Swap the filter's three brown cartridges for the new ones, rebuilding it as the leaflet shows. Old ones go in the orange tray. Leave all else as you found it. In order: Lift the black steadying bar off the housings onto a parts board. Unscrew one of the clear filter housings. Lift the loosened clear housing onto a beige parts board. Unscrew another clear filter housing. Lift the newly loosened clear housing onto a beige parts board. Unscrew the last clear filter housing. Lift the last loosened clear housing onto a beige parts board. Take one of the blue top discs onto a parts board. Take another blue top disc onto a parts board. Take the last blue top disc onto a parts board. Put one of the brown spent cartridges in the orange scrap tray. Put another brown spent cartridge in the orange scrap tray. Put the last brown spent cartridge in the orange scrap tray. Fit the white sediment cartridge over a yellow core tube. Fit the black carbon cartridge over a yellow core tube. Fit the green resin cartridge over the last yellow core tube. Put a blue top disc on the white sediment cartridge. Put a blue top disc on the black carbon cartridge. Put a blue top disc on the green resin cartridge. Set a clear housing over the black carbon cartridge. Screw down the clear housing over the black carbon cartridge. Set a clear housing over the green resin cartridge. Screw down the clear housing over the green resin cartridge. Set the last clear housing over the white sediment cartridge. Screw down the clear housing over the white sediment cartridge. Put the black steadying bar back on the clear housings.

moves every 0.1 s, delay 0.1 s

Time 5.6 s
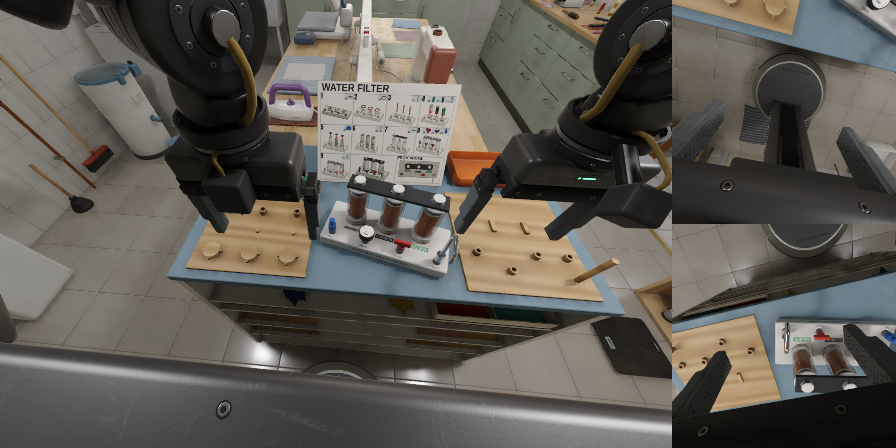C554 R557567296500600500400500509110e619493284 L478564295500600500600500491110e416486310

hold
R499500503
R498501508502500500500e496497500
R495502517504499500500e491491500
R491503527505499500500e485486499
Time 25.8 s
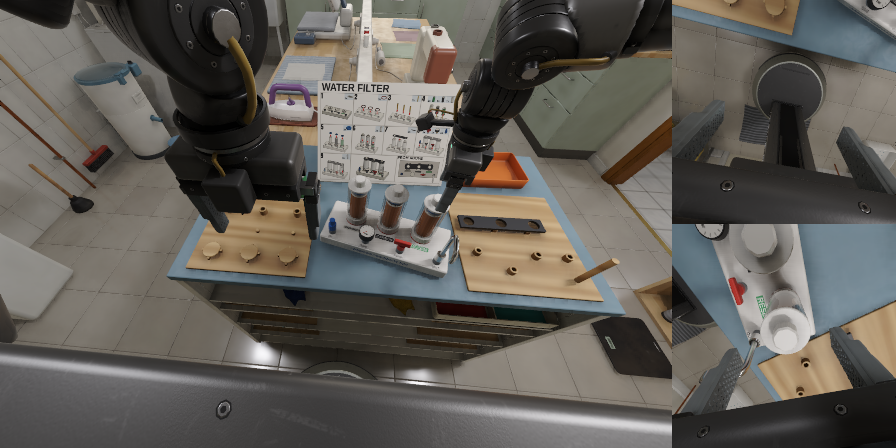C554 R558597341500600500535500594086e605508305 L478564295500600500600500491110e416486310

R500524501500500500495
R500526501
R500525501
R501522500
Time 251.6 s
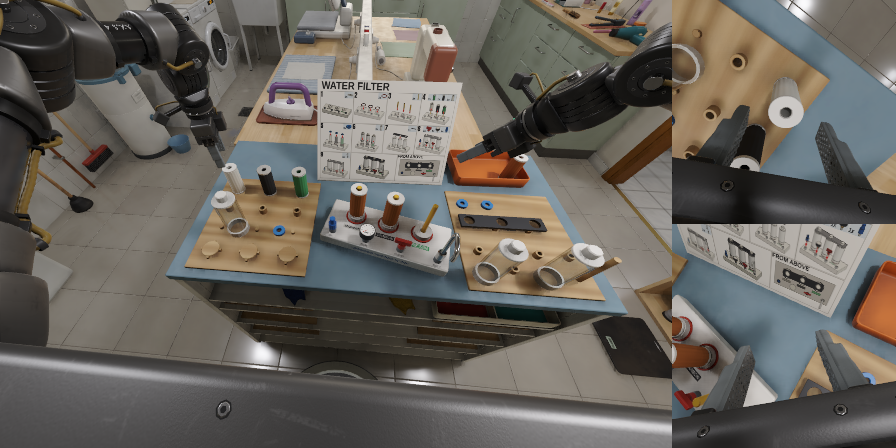C554 R578592369466582546580500560060e638536288 L420610391500600500474500597066e409525330

R461505482500481500500
R461505482500481500500
R460505481500481500500e488499512
R460505481499481501500e487498513
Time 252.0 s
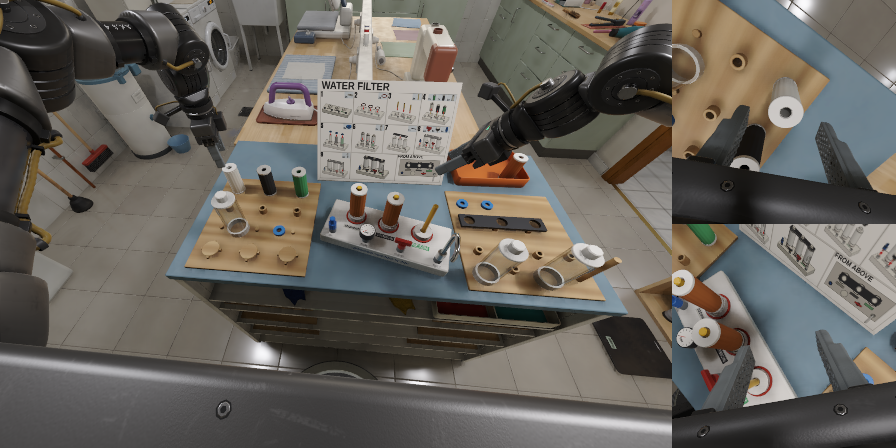C554 R562593362455582536562499579060e635537292 L420610391500600500474500597066e409525330

R461505481499481500500
R462506482500482500500
R463510483500484500500
R468514486500488501500
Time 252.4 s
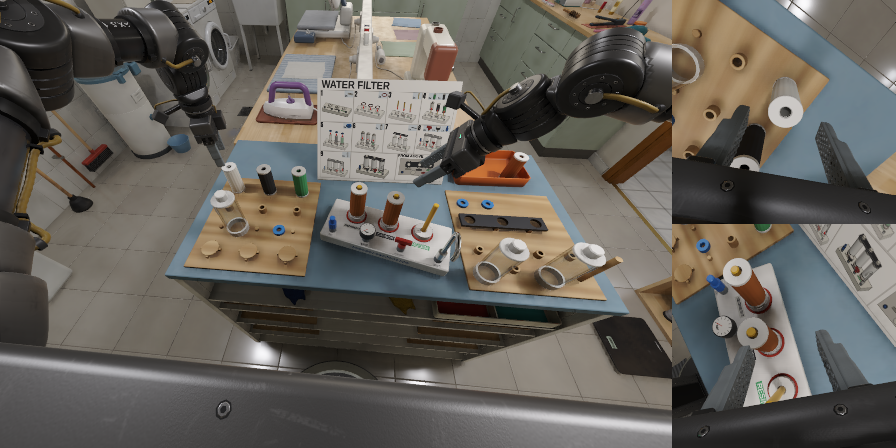C554 R547595355448582523540500592060e629536298 L420609391500600500474500597066e409525330

R474516489500491501500
R482515492
R489512495500498500500
R496507498
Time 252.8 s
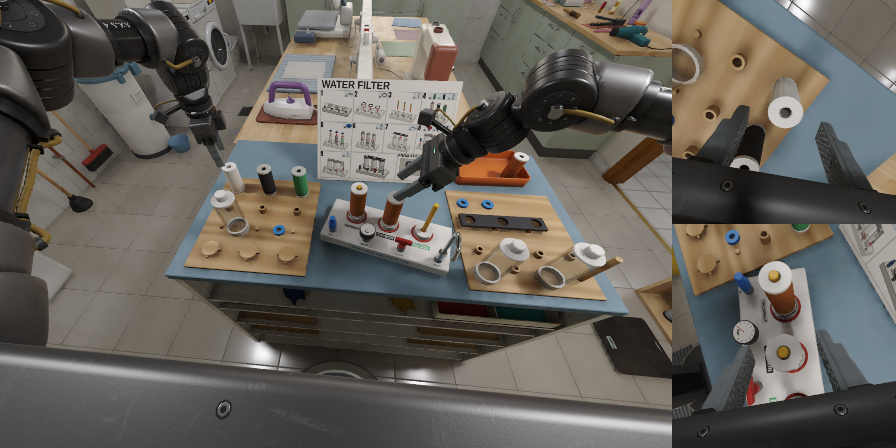C554 R536601350445582516527500596060e624539303 L420609391500600500474500597066e409525330

hold
R500500500
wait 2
R500502500500500500503
R500505500500500500496
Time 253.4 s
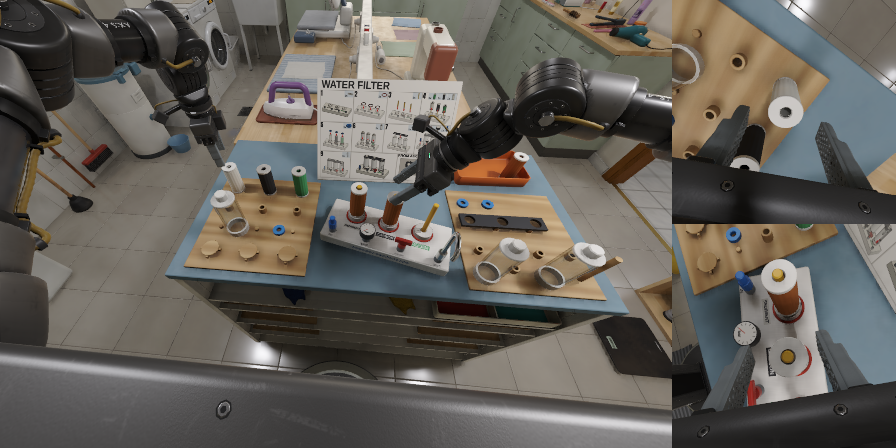C554 R534603350445582516527500596060e624540304 L420609391500600500474500597066e409525330

R500510500
R500513499500500500491
R500517499
R500519499
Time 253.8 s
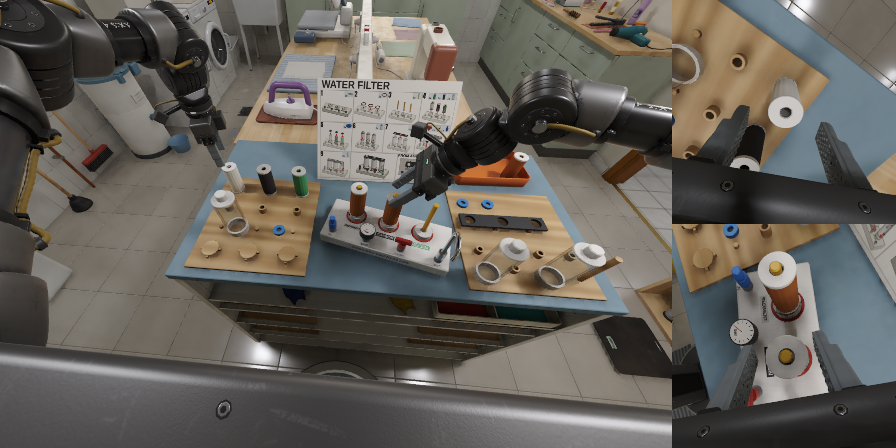C554 R534607350445582516527500596054e624542304 L420609391500600500474500597066e409525330

R500519500
R500516500
R500511500
R500507500
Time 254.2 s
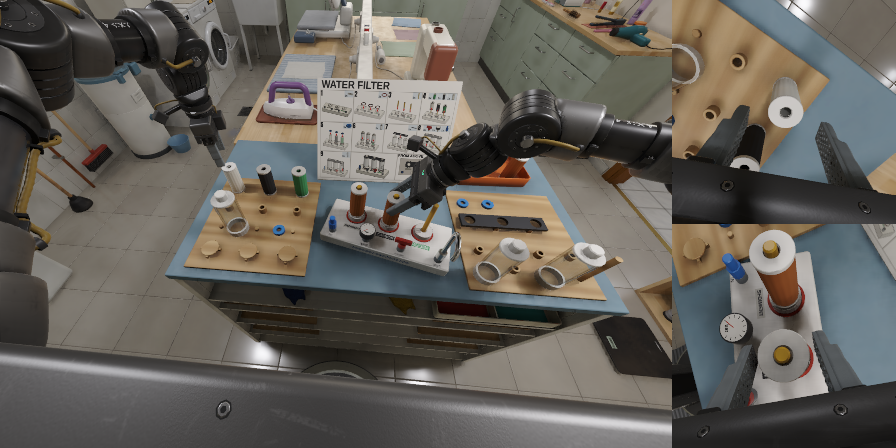C554 R534614350445582515527500596054e623547304 L420609391500600500474500597066e409525330

hold
hold
hold
R500500500500500500460
R500500500500500500460
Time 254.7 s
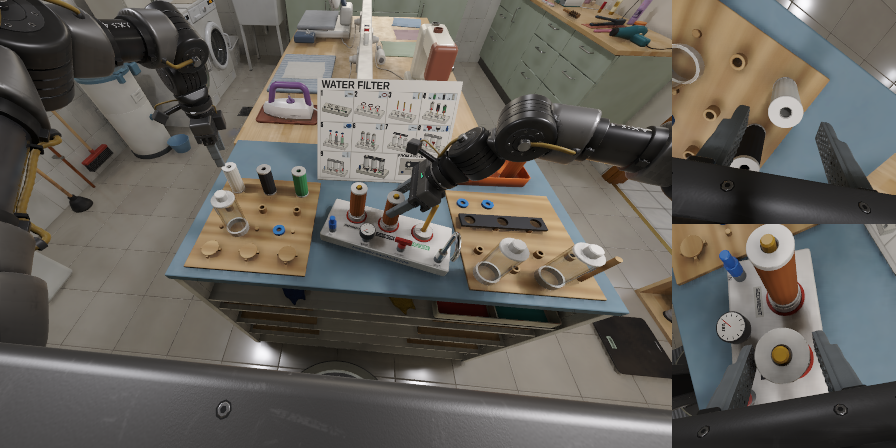C554 R534615350445582515527500596054e623548305 L420609391500600500474500597066e409525330

R500500499500500500460
R500500499500500500490
R500500500500500500490
R500500500500500500490
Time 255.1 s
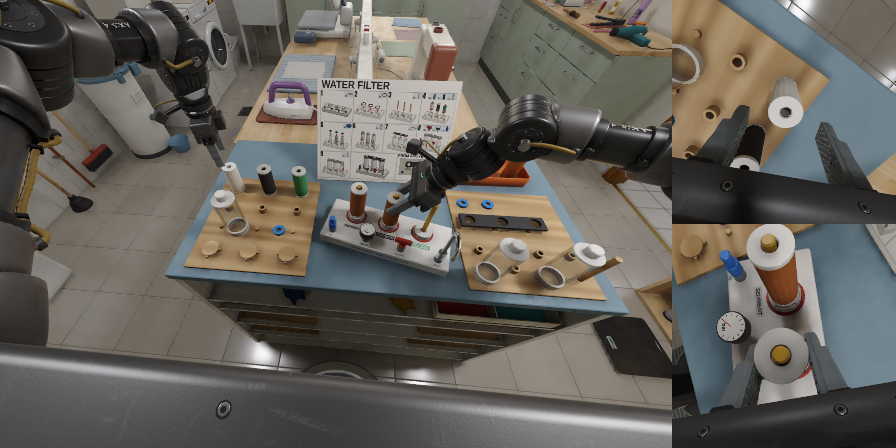C554 R534615350445582515527500596040e623548305 L420609391500600500474500597066e409525330

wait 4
R500499500
R501497500
R501494500
R500491500
R499488500
